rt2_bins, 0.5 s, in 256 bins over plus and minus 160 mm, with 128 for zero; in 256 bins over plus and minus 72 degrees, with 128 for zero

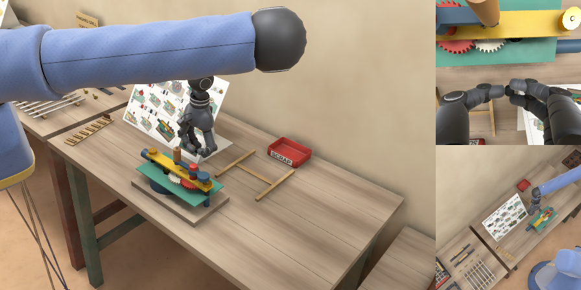R 648 -196 94, 0 4 -100, -5 100 4, 6, tips 0 -17 159, 15 11 160, -15 13 160. Base. Camera -59 -1086 889, 55 62 -56, 76 -65 4

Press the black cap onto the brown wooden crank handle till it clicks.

0 114 123 183 129 128 134 255 128 129 127 128 128 128 128 127 128 128 128 128
